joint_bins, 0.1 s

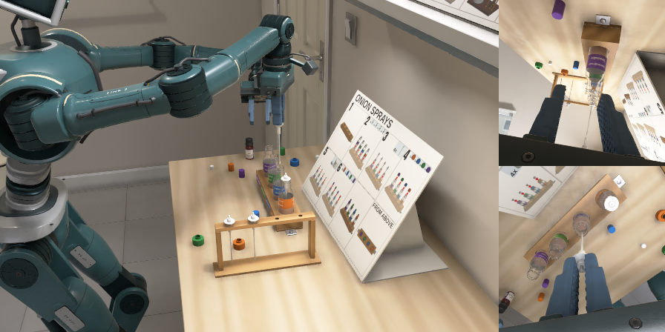R joints 101 18 -87 64 -83 100 -103, 562 -106 1097, 0 0 -100, -50 -86 0, 9. L joints 80 35 -84 54 -42 83 -90, 563 148 998, -18 -79 -58, 97 -22 0, 34. Torso joints 414. Base. Camera 301 -1313 1575, 14 89 -44, 98 -17 -4

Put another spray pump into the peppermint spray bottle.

127 128 128 129 127 126 129 0 128 128 128 128 128 128 128 79 128 128 128 128
